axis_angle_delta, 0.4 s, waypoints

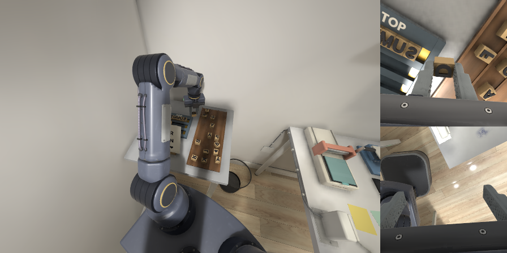R 296 -419 1234, 0 0 -100, 0 -100 0, 110. L 512 367 880, 0 0 -100, 74 -67 0, 27. Base. Head 36 52. Camera 33 44 1483, 50 36 -79, 59 -81 0

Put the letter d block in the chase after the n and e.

right position: 0.0 0.0 0.0; rotation: -0.03 -1.00 0.03 0.1
left position: -3.0 2.3 -0.1; rotation: 0.00 0.00 1.00 17.6; gripper: 2.2
base: 0.0 0.0 0.0
head: -0.1 0.0
